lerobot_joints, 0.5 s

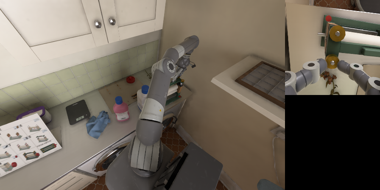R joints 59 68 -51 40 12 111 157, 265 -697 227, 2 10 -99, 21 97 10, 18, tips 0 -22 175, 30 109 168, 0 19 177, -30 110 168. Torso joints 906. Base. Head -49 49. Camera -9 98 862, 43 -49 -76, -75 -66 0
{"j1.pos": 59.0, "j2.pos": 67.6, "j3.pos": -51.0, "j4.pos": 39.8, "j5.pos": 11.6, "j6.pos": 110.9, "j7.pos": 157.1, "grip.pos": 12, "thumb_x.pos": 0.0, "thumb_y.pos": -22.3, "thumb_z.pos": 174.9, "index_x.pos": 30.3, "index_y.pos": 109.4, "index_z.pos": 168.3, "middle_x.pos": 0.0, "middle_y.pos": 18.8, "middle_z.pos": 176.7, "ring_x.pos": -30.3, "ring_y.pos": 110.3, "ring_z.pos": 168.4, "t1.pos": 905.7, "forward.pos": 0.0, "left.pos": 0.0, "turn_left.pos": 0.0, "pan.pos": -48.7, "tilt.pos": 49.3}

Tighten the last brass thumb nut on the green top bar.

{"j1.pos": 56.4, "j2.pos": 63.8, "j3.pos": -47.8, "j4.pos": 46.4, "j5.pos": 9.7, "j6.pos": 102.4, "j7.pos": 138.6, "grip.pos": 18, "thumb_x.pos": 0.0, "thumb_y.pos": -26.8, "thumb_z.pos": 175.1, "index_x.pos": 30.3, "index_y.pos": 108.0, "index_z.pos": 168.6, "middle_x.pos": 0.0, "middle_y.pos": 23.3, "middle_z.pos": 176.8, "ring_x.pos": -30.3, "ring_y.pos": 107.6, "ring_z.pos": 169.1, "t1.pos": 905.5, "forward.pos": 0.0, "left.pos": 0.0, "turn_left.pos": 0.0, "pan.pos": -48.5, "tilt.pos": 49.3}
